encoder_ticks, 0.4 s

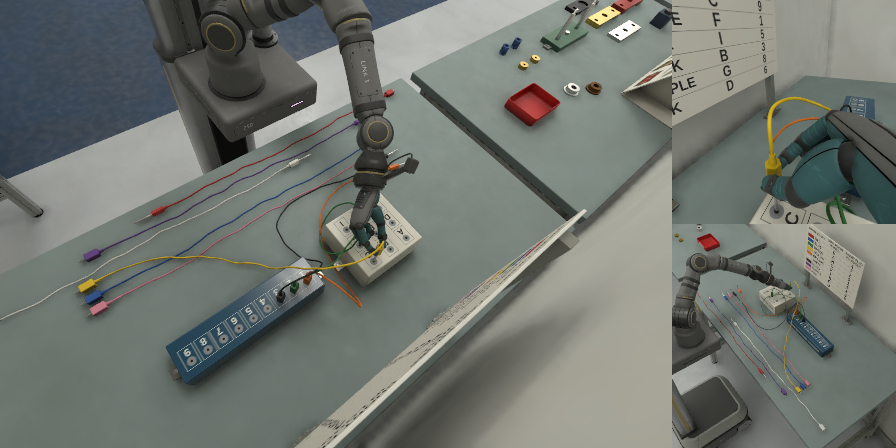R joints -46 54 -54 91 -33 18 151, 663 -36 132, 74 3 -67, 8 -100 5, 2, tips 13 29 104, 13 51 105, 6 38 53. Torso joints 579. Base. Camera 804 -329 747, -33 36 -87, 62 78 10
1525,2665,1438,3082,1674,2248,3763,2,13,29,104,13,51,105,6,38,53,579,0,0,2048

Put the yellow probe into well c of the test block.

1523,2678,1437,3082,1677,2243,3772,0,14,36,102,14,44,103,6,38,53,579,0,0,2048
